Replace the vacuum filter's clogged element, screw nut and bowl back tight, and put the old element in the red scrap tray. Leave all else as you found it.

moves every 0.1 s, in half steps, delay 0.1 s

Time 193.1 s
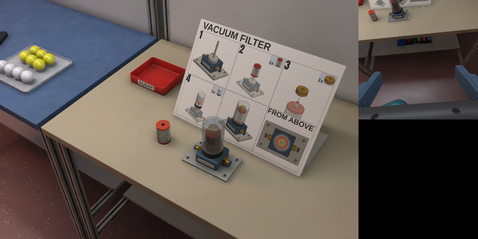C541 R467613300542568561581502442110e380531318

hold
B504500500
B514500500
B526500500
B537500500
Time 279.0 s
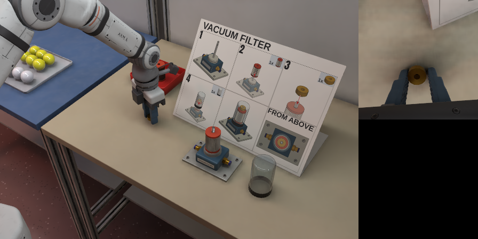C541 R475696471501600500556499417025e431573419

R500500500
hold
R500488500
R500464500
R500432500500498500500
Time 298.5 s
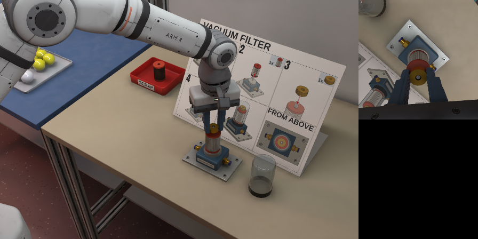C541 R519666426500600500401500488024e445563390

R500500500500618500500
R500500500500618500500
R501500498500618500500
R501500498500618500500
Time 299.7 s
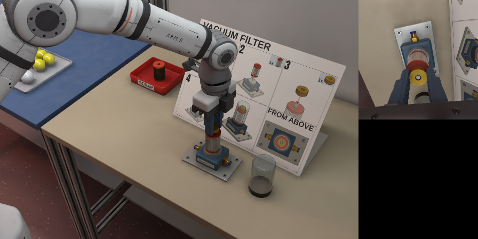C541 R518667426500600500575500566024e446564390

R500498500500618500500
R500500500500618500500
R501500498500618500500
R501500498500618500500
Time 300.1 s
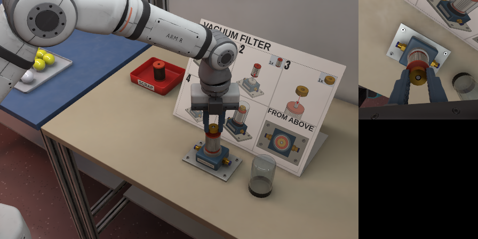C541 R518667426500600500599500487024e446564390

R501500498500610500500
R501500498500570500500
R501500498500528500500
hold
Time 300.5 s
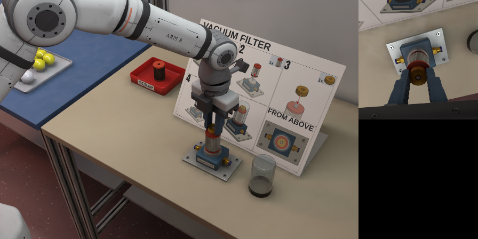C541 R518667426500600500566500425024e446564389

hold
R501500498500494500514
R501498498500480500510
R501500498500442500500
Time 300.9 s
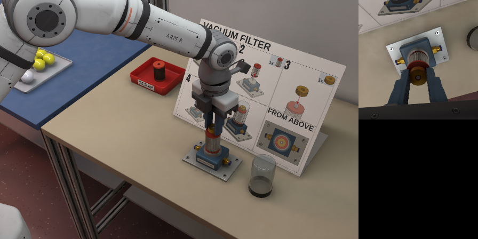C541 R518667426500600500565500424024e446564389

R501500498500406500500
R500500500500386500500
R500498500500382500500
R498498499500382500500
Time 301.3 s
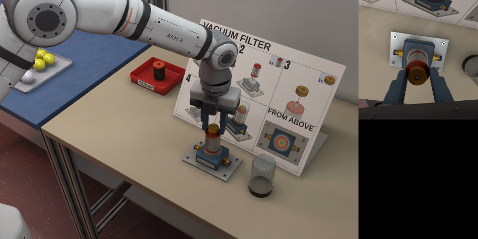C541 R519667426500600500596500471034e446564389

R497500500500382500500
R497500500500382500500
R500500500500382500500
R500500500500382500500
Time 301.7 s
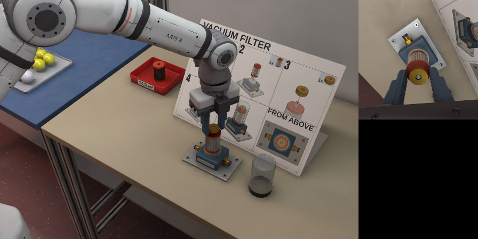C541 R518667426500600500585500553034e445563389

R500500500500382500500
R500500500500382500500
R500500500500382500500
R498500499500382500500
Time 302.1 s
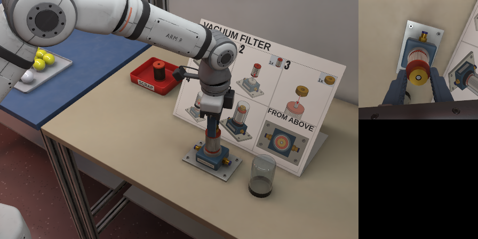C541 R518667426500600500517500599034e445563389

R498500499500382500500
R500500500500382500500
R502500501500382500500
R502500501500382500500
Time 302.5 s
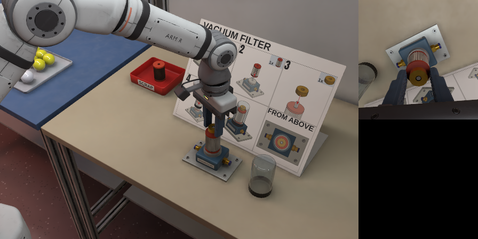C541 R518667426500600500437499578034e445563389

R500498500500382500500
R498498499500382500500
R500498500500382500500
R500500500500382500500
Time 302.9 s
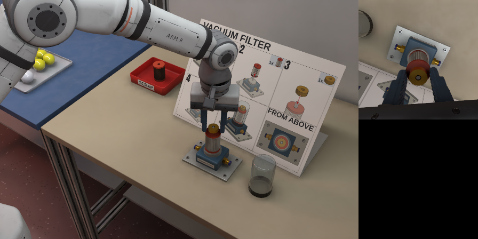C541 R519667426499600500400499504034e446564389

R499500502500388500500
R499500502500428500500
R500498500501472498500
hold
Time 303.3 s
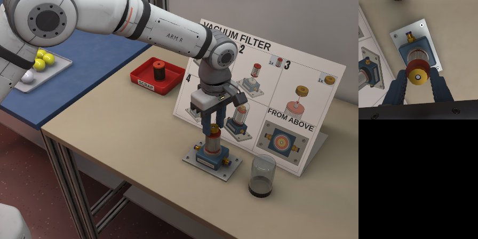C541 R518667427499600499422499437034e446564390

hold
R498500499500500500466
hold
R500500500
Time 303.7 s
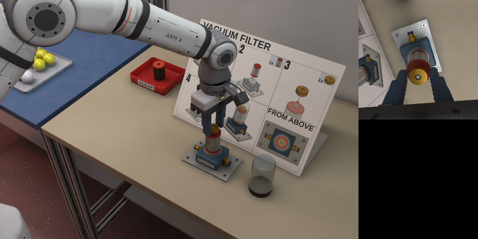C541 R518667427500600500424500435034e445563389

hold
hold
hold
R498500499499508502500
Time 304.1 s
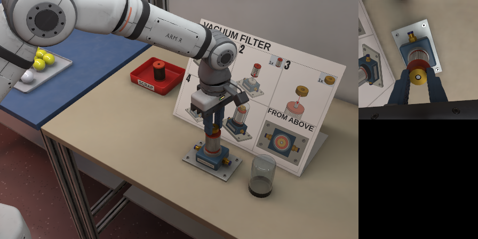C541 R518667427500600500424500435024e445563389

R498500499499548502500
R498500499499592502500
R498500499499614502500
R498500499499618502500
